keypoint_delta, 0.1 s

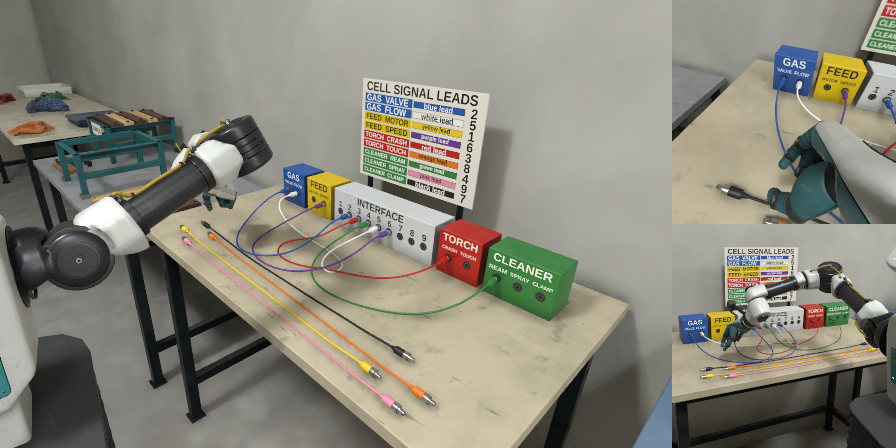R -346 493 1194, -31 87 39, 78 0 63, 13, tips 15 27 124, 15 67 125, 7 43 74, -10 40 66, -21 39 59. Base. Camera 587, 0 42 91, 100 -1 0

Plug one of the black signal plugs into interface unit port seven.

R496501500494500495500500503t500500500i500500499m500500500r500500500l500500500 B500500500
